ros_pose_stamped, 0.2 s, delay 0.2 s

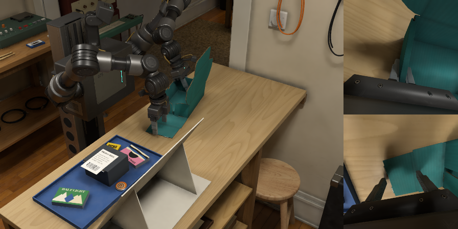R 528 -138 877, -1 6 -100, -20 98 6, 80. L 458 189 870, 42 8 -90, 20 -98 0, 9. Base. Camera 1380 -1245 1879, -48 67 -56, 82 57 -1
right_pose: {position: {x: 0.5283, y: -0.1385, z: 0.8770}, orientation: {x: 0.101, y: -0.995, z: -0.028, w: 0.003}}
right_gripper: {position: 0.0802}
left_pose: {position: {x: 0.4579, y: 0.1891, z: 0.8704}, orientation: {x: -0.971, y: -0.098, z: -0.219, w: 0.021}}
left_gripper: {position: 0.0089}
base: {forward: 0.0000, left: 0.0000, turn_left: 0.000}

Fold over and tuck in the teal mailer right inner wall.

right_pose: {position: {x: 0.5314, y: -0.1338, z: 0.8650}, orientation: {x: 0.100, y: -0.995, z: -0.028, w: 0.004}}
left_pose: {position: {x: 0.4598, y: 0.1901, z: 0.8653}, orientation: {x: -0.970, y: -0.098, z: -0.222, w: 0.022}}
left_gripper: {position: 0.0067}
base: {forward: -0.0001, left: 0.0000, turn_left: 0.000}
